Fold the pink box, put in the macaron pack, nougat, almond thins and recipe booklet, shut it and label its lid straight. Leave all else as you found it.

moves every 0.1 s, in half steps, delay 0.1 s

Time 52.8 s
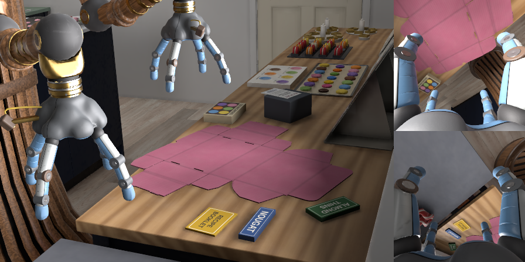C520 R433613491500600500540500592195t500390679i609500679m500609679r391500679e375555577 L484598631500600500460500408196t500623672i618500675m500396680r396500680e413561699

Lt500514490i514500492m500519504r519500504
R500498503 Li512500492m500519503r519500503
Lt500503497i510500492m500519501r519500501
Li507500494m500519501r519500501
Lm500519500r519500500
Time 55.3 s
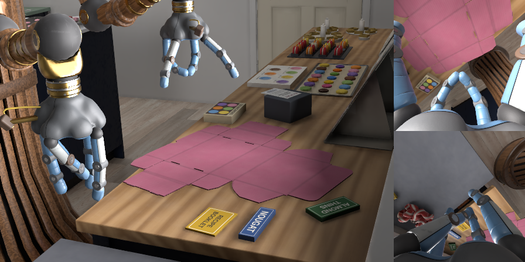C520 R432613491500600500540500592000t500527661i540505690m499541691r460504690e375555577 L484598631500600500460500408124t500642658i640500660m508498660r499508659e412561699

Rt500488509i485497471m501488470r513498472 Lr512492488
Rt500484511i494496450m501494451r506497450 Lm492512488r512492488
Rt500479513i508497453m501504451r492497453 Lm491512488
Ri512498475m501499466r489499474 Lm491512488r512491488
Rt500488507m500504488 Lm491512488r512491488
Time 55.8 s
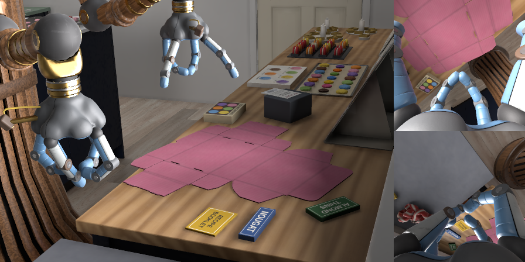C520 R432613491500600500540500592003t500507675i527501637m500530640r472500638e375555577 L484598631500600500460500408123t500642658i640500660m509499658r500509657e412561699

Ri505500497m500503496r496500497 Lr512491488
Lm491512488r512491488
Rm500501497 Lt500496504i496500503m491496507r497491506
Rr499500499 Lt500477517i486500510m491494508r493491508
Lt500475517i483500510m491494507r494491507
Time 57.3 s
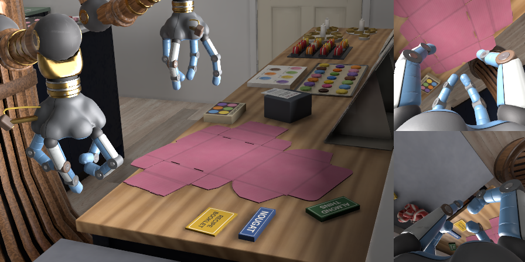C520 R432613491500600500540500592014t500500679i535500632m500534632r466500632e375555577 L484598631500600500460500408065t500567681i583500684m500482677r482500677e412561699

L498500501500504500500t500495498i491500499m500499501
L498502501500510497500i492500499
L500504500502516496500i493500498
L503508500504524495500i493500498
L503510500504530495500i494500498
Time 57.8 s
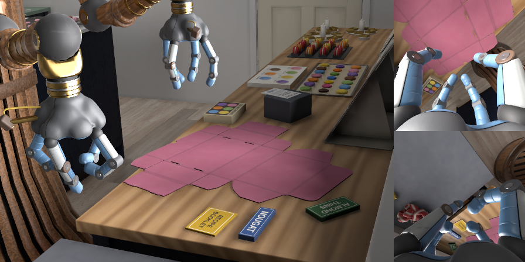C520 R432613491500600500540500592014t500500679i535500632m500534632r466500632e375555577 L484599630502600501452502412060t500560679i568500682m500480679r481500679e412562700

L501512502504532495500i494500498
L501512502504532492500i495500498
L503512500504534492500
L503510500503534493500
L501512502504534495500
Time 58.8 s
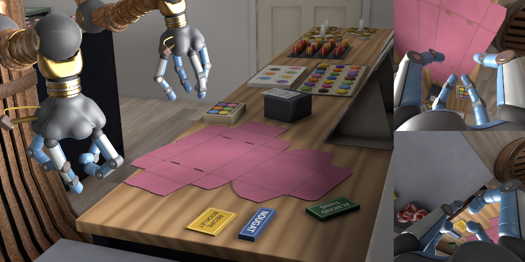C520 R432613491500600500540500592014t500500679i535500632m500534632r466500632e375555577 L486607629516599504410517461060t500559679i560500679m500480679r481500679e409563703

L503512500505534494500
L503512500505534494500
L501512502503534493500
L501512502503534493500
L503512500504532492500
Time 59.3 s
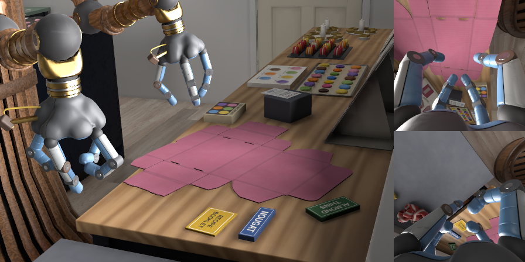C520 R432613491500600500540500592014t500500679i535500632m500534632r466500632e375555577 L487610629523597502403523493060t500559679i560500679m500480679r481500679e406564705

L503512500504532492500
L503514500503534493500
L503514500504534495500
L503512500505534494500
L503512500504534492500
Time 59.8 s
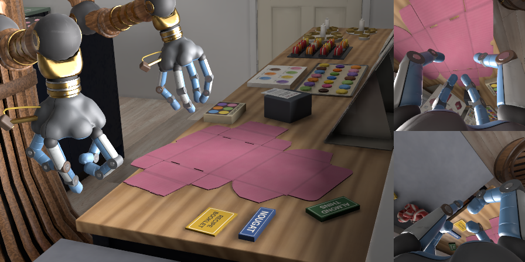C520 R432613491500600500540500592014t500500679i535500632m500534632r466500632e375555577 L489614628529596498408528525060t500559679i560500679m500480679r481500679e402565708

L503514500503532493500
L503514500503532493500
L503512500503534493500
L503512500503534493500
L501512502505534494500
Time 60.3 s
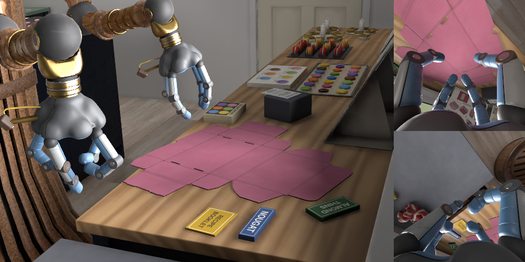C520 R432613491500600500540500592014t500500679i535500632m500534632r466500632e375555577 L490618627533594491423532555060t500559679i560500679m500480679r481500679e399566711

L501512502505534494500
L503512500503532493500
L503512500503532493500
L503512500503534493500
L503512500504534492500
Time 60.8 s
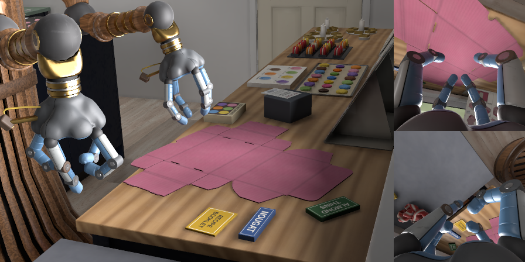C520 R432613491500600500540500592014t500500679i535500632m500534632r466500632e375555577 L491622626535593484447533578060t500559679i560500679m500480679r481500679e396566713

L501512502504534492500
L501512502504534495500
L504514502504532495500
L504514502503532493500
L503512500503530493500
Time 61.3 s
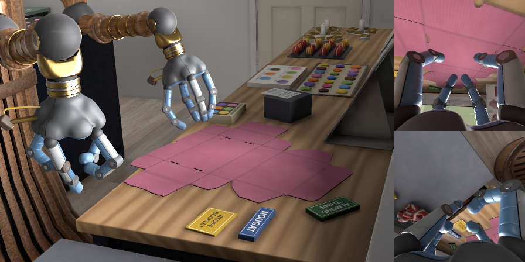C520 R432613491500600500540500592014t500500679i535500632m500534632r466500632e375555577 L492626625534591477477532592060t500559679i560500679m500480679r481500679e394567715

L503508500504526495500
L501504502502520496500
L500502503500512497500
hold
L500500503
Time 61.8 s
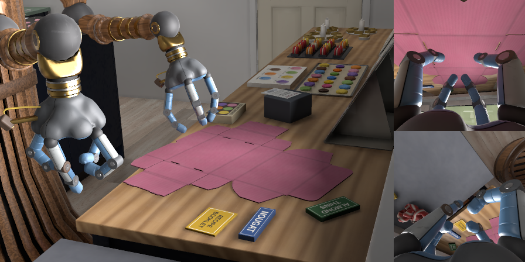C520 R432613491500600500540500592014t500500679i535500632m500534632r466500632e375555577 L493628625532591473497530595060t500559679i560500679m500480679r481500679e394567716

hold
hold
L500508503
L501518504
L500526507500502500500
L500532507
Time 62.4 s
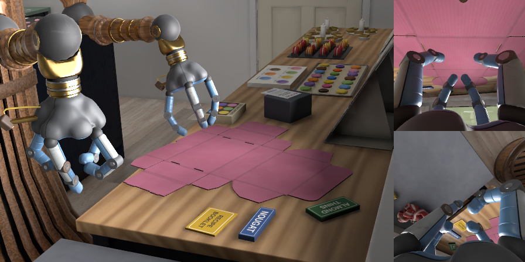C520 R432613491500600500540500592014t500500679i535500632m500534632r466500632e375555577 L493631625532591473497530595060t500559679i560500679m500480679r481500679e394567716

L500536507
L500536507
L500530507500502500500
L500522507
L499512506
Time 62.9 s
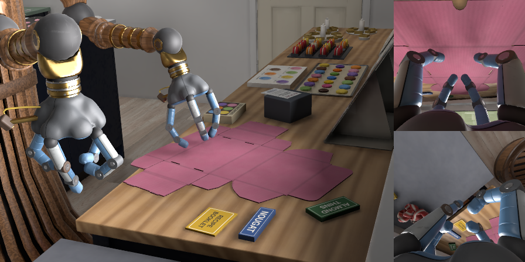C520 R432613491500600500540500592014t500500679i535500632m500534632r466500632e375555577 L494641626532591472498530595060t500559679i560500679m500480679r481500679e394567716

hold
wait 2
L498500504
L498504504
L500506503
L498504501
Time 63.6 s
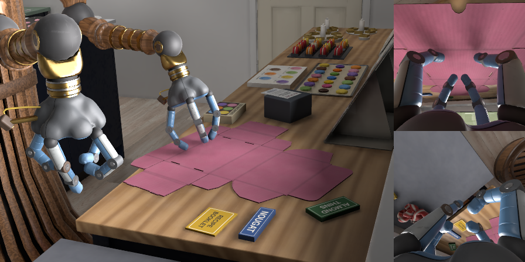C520 R432613491500600500540500592014t500500679i535500632m500534632r466500632e375555577 L493642627532591472498530595060t500559679i560500679m500480679r481500679e394567716

L498504501
L498504504
L500504503
L500506503t500501500
L498498501
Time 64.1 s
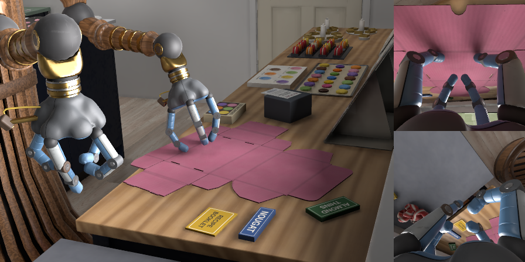C520 R432613491500600500540500592014t500500679i535500632m500534632r466500632e375555577 L493644627532591472498530595059t500559679i560500679m500480679r481500679e394567716

Lt500502501i500501500
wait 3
Lt500500499
hold
Lt500499499
L500502503
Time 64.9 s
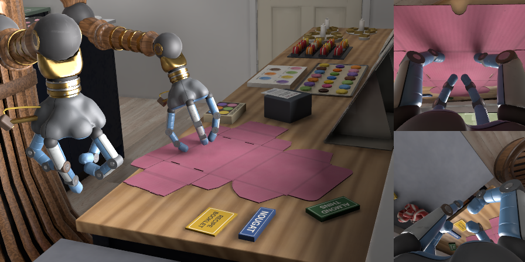C520 R432613491500600500540500592014t500500679i535500632m500534632r466500632e375555577 L493644627532591472498530595060t500560678i560500679m500480679r481500679e394567716

L500502500t500500501i500499500
L500502500i501500500
hold
Lt500502501
Lt500502501
Lt500503501i501500501
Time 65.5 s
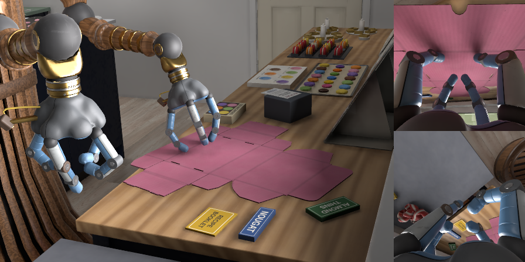C520 R432613491500600500540500592014t500500679i535500632m500534632r466500632e375555577 L493644627532591473498529596059t500559679i560500679m500480679r481500679e394567716

hold
hold
L496504498t500503500
L493504493
L486504488t500502499i501500499
L482504485497498500500t500500499
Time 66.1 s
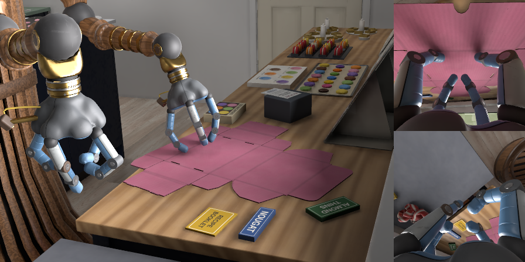C520 R432613491500600500540500592014t500500679i535500632m500534632r466500632e375555577 L493644626532591473498529596062t500561679i559500679m500480679r481500679e394567715

L478506483t500498499
L477504482500498500500t500496500i502500500
L477504485500498500500
L478502486t500500502i502500502
L478500489t500502502i504500503
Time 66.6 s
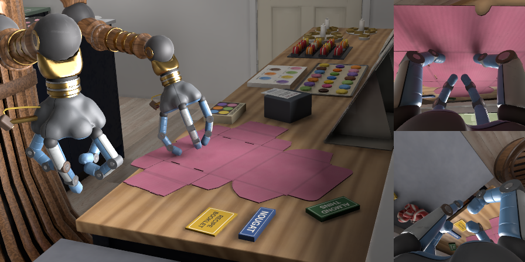C520 R432613491500600500540500592014t500500679i535500632m500534632r466500632e375555577 L488644621533591474497529596058t500557678i558500678m500480679r481500679e394567715

L475502493499498498500t500504502
L472504495500496500500t500505501i506500502
L469506495498494501500t500505500i509500502
L470506496498494501500t500504499i512500501
L470506499500494500500i513501500
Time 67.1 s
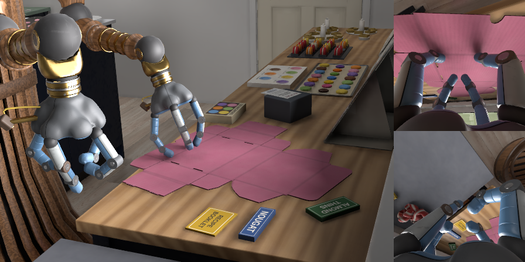C520 R432613491500600500540500592014t500500679i535500632m500534632r466500632e375555577 L482644618534591475494529596061t500561679i558499680m500480679r481500679e392567716

L471506501500494500500
L474506501t500497500i500503499
L478506501499498498500t500496500i498505499
L482506503499496498500t500494501i497507500
Lt500496501i499508500
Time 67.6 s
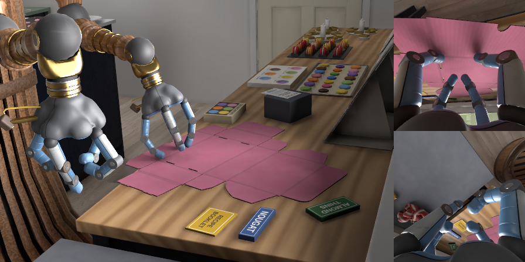C520 R432613491500600500540500592014t500500679i535500632m500534632r466500632e375555577 L476644618535591477490529595058t500558678i558500678m500480679r481500679e389567717

L495502503498500501500t500499501i502506502
Lt500503501i506504503
Lt500507500i509500502
L500504503t500510499i513496502
hold
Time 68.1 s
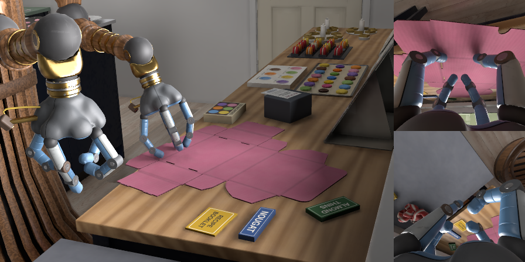C520 R432613491500600500540500592014t500500679i535500632m500534632r466500632e375555577 L475644618534591476489529595058t500558679i556504679m500480679r481500679e388567718

Lt500501500i505495500
Lt500496501i505495500
Lt500493501i505495500
Re494498492 Lt500492501i506497500
Re485500486 Lt500494501i505501501
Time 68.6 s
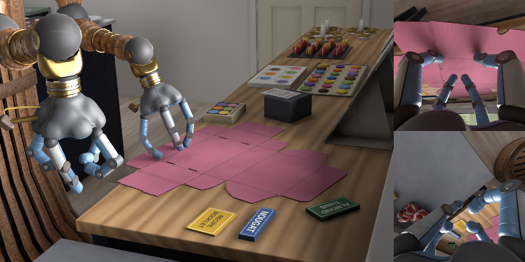C520 R432613491500600500540500592014t500500679i535500632m500534632r466500632e375555577 L475644618534591477489528595057t500557679i560497678m500480679r481500679e388567718

Re483500483 Lt500499501i505504501
Re483500483
Re483498483
Re483498483
Re483498483
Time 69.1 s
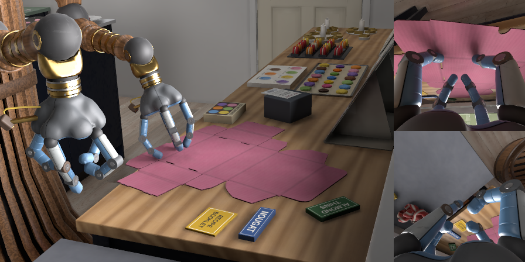C520 R432613491500600500540500592014t500500679i535500632m500534632r466500632e370556574 L475644618534591476489529595054t500554680i560498678m500480679r481500679e388567717

Re485498482
Re483498480
Re483496480
Re483496480
Re483496480 Lt500510498i499503501
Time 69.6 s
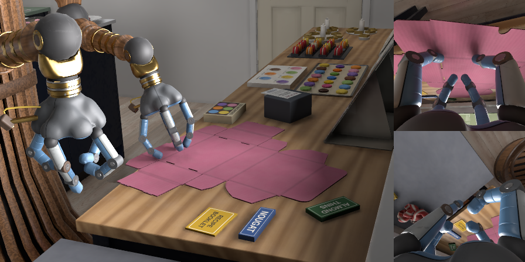C520 R432613491500600500540500592014t500500679i535500632m500534632r466500632e364555569 L475644618534591476489529595054t500554680i560498678m500480679r481500679e388567718

Re483494480 Lt500515497i499504502
Re483494480 Lt500515496i498506502
Re482494478 Lt500514498i499506502
Re484492477 Lt500505501i500507502
Re483492475 Lt500496503i502507501
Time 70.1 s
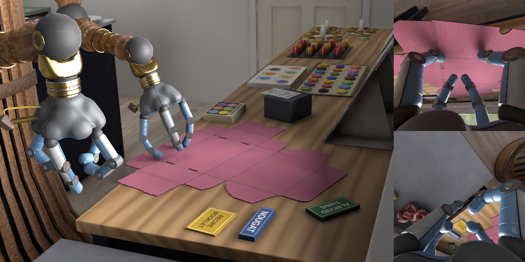C520 R432613491500600500540500592014t500500679i535500632m500534632r466500632e359555565 L475644618534591476489529595070t500570676i558500680m500480679r481500679e388567718

Re483492475
Re483490475 Li504498498
Re482488474 Li507496497
R499498506e481492477 Li507495497
R494498523502506496500 L504500502i504497498
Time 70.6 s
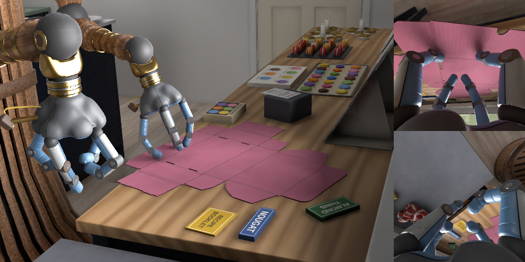C520 R432613492500600500540500592014t500500679i535500632m500534632r466500632e353552559 L475644618534591477488528595064t500564678i562499678m500480679r481500679e389567717

R491496543503512493500 L508492501i499501501
R501498494498496501500 L498500504500500500500i496502502
Li496502502
hold
R498500501 Li497502500
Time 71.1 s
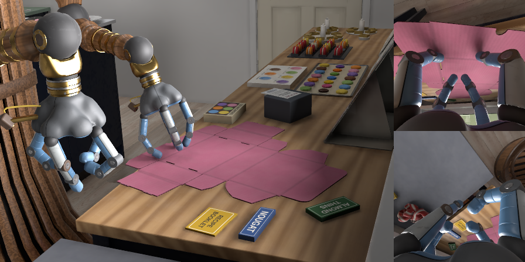C520 R432613492500600500540500592014t500500679i535500632m500534632r466500632e352553558 L475644619534592478489527596065t500565678i560499679m500480679r481500679e389567717

Li498503500
Li498503501
Re513502505 Li500501500
Re523504515 Li502499500
Re525506519 Lt500500501i503498500
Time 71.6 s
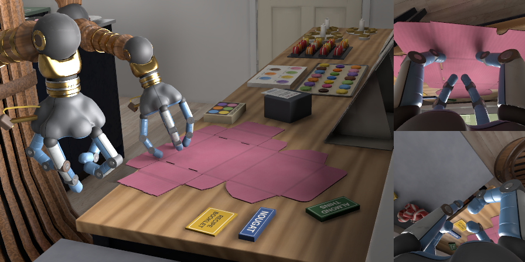C520 R432613492500600500540500592014t500500679i535500632m500534632r466500632e353553559 L475644619534591478489527596065t500565679i558501679m500480679r481500679e389567717

Re524506517 Li505497500
Re523504515 Lt500500501i505497500
Re522504514 L500500500
Re522504514 Li501500500
Re522502514 Li498503500
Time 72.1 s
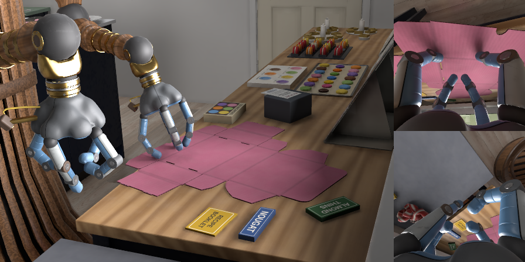C520 R432613492500600500540500592014t500500679i535500632m500534632r466500632e358555565 L475644619534592478488527596064t500564679i563498679m500480679r481500679e389567717

Re522500514 Li496505500
Re522502514 Li494506500
Re521502512 Li493505500
Re521500512 Li495502501
Re522498511 Li501497500
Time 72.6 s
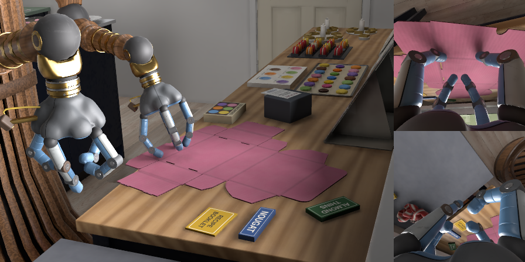C520 R432613492500600500540500592014t500500679i535500632m500534632r466500632e363556570 L475644619534592478488527596065t500564679i556504679m500480679r481500679e389567717

Re501498494 L500498503500500500500i504496500
hold
hold
Li501499500
hold
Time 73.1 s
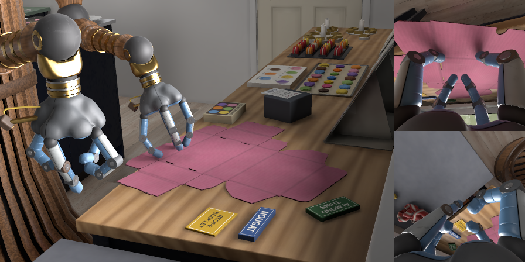C520 R432613492500600500540500592014t500500679i535500632m500534632r466500632e364556570 L475644619534592479488527596064t500564680i559501679m500480679r481500679e389567717

hold
hold
Re515498507
hold
Re519500509
Re521500512
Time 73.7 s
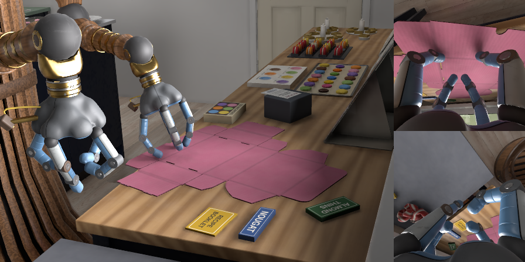C520 R432613492500600500540500592014t500500679i535500632m500534632r466500632e365556572 L475644619534592479488527596064t500564680i559500679m500480679r481500679e389567717

Re520498511
R497496507500502500500
R497496524500506497500 L502492503
R494498543502510496500 L507486503
R493500566503516493500 L512482504
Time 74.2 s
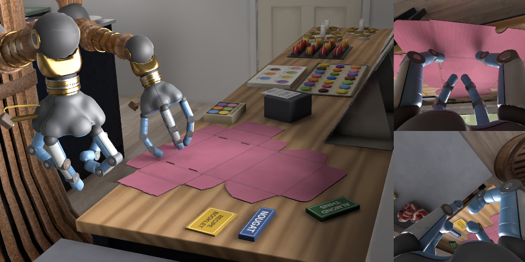C520 R432613495502600501543499590014t500500679i535500632m500534632r466500632e368557576 L476643619534592479488527596064t500564680i559500679m500480679r481500679e389567717

R493500581504522492500 L514482502
R491502595506526491500 L517488500500506500500
R490506600505526489500 L520496498501510502500
R494510602506526488500 L522498497502510503500
R496512598508526490500 L524498496502510503500
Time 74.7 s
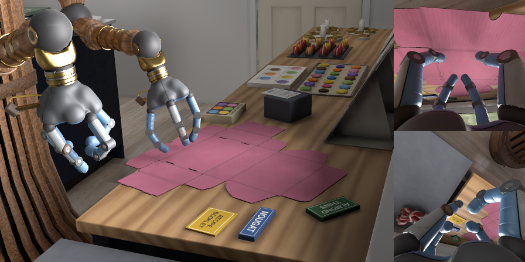C520 R430614519511599502561491579014t500500679i535500632m500534632r466500632e357564592 L480640618532592478493526596064t500564680i559500679m500480679r481500679e392567715

R496508596508526490500 L523500498502510503500
R498506594506526488500 L525498497501510502500
R499510596506526488500 L525498497501510502500
R502516597506526488500 L526498499502510503500
R501514592505526489500 L526496499502510503500
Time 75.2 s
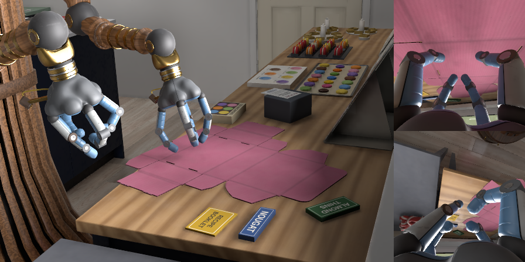C520 R431617546522597504578480559014t500500679i535500632m500534632r466500632e341567610 L487640617527593477502524597064t500564680i559500679m500480679r481500679e398566712

R501510592505526489500 L525498497502512503500
R501510595506526488500 L525496494502512503500
R501512595506526488500 L527498496502510503500
R502514594506526488500e439488538 L527498496501510502500
R506516591506526488500 L525498497501510502500
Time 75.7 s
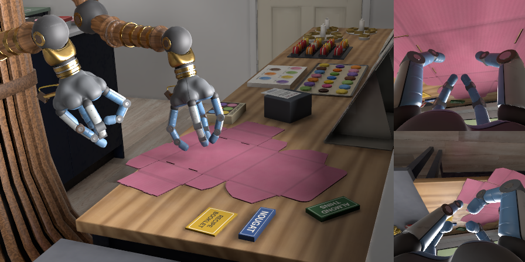C520 R432620571532595501588470536014t500500679i535500632m500534632r466500632e324565626 L495640615522595476511521597064t500564680i559500679m500480679r481500679e406564707

R507518590505526489500 L527498496502510503500
R510520591505526489500 L527500496502510503500
R513524591506524488500e454484515 L524500496501510502500
R512526590506524488500 L524500496501510502500
R509532589504526488500e463488509 L524500496502510503500
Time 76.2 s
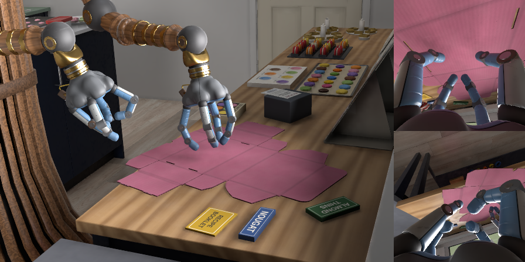C520 R435626596541591497591460511014t500500679i535500632m500534632r466500632e309561634 L502640614518596476521520596064t500564680i559500679m500480679r481500679e414562703

R508536587504526488500e469490505 L522500497502510503500
R508536587505524489500e476492497 L521498495502510503500
R509536586505526489500e487496495 L523498494502510503500
R513538581505524489500e496502488 L520504498
R512536572505520489500e506504491 L517508500500502500500
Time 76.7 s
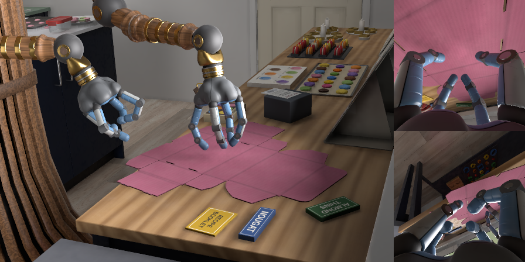C520 R439636620548587489586451486014t500500679i535500632m500534632r466500632e302559636 L509641612512597477529519594064t500564680i559500679m500480679r481500679e423558699

R509528557503516490500e510504493 L511510502
R506520540501512494500 L508508504
R502510520
R499502506502500499500
R497500500502500499500
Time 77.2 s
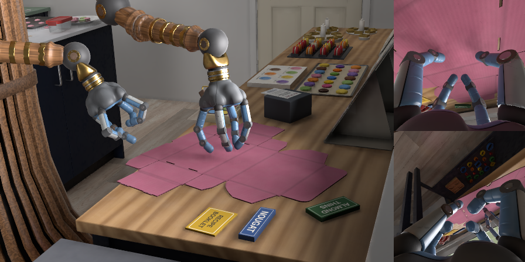C520 R441642631551585485581447476014t500500679i535500632m500534632r466500632e304559635 L512643612512596477530519594064t500564680i559500679m500480679r481500679e426557697

hold
hold
L500498500
hold
hold
hold
